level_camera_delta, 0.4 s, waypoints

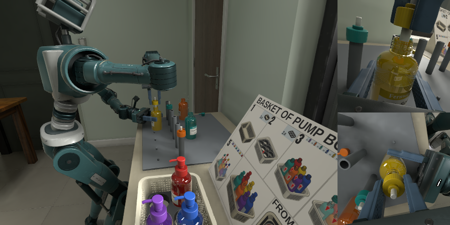R -79 267 906, 0 100 0, -100 0 -6, 31. L -70 346 901, 91 0 -41, -41 0 -91, 54. Base. Camera 1241, -1 34 94, 100 4 0

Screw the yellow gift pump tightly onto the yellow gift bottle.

R500510500500500500495 L500500499500500500490
